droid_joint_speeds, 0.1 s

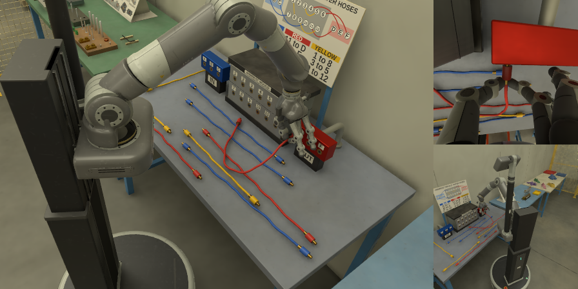R joints -8 49 19 91 -46 50 90, 651 187 122, 10 -10 -99, 51 -85 14, 4, tips 0 -13 175, 30 95 176, 0 13 176, -30 95 176. Torso joints 866. Base. Camera 228 -830 1026, 11 73 -67, 99 -11 5

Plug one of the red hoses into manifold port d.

[-0.02, 0.03, -0.02, -0.05, 0.01, -0.04, 0.08, 1.00, 0.000, 0.000, 0.000, 0.000, 0.000, 0.000, 0.000, 0.000, 0.000, 0.000, 0.000, 0.000, 0.000, 0.000, 0.000, 0.00]
